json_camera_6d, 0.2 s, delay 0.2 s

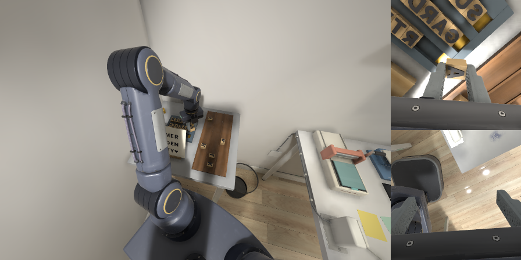R 530 201 159, 0 62 79, 81 46 -36, 110. L -19 -17 783, 0 62 79, 90 -34 26, 27. Base. Head 36 52. Camera 1484, 0 -62 -79
{"right": {"position": [0.530, 0.201, 0.159], "rotation": [0.589, -0.636, 0.499, 0.808, 0.464, -0.362], "gripper": 0.110}, "left": {"position": [-0.019, -0.017, 0.783], "rotation": [-0.426, -0.711, 0.559, 0.905, -0.335, 0.264], "gripper": 0.027}, "base": [0.000, 0.000, 0.000], "head": [0.630, 0.907]}

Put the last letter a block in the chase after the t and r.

{"right": {"position": [0.530, 0.201, 0.159], "rotation": [0.589, -0.637, 0.498, 0.808, 0.464, -0.362], "gripper": 0.110}, "left": {"position": [-0.038, -0.012, 0.782], "rotation": [-0.677, -0.578, 0.456, 0.736, -0.532, 0.419], "gripper": 0.022}, "base": [0.000, 0.000, 0.000], "head": [0.628, 0.907]}
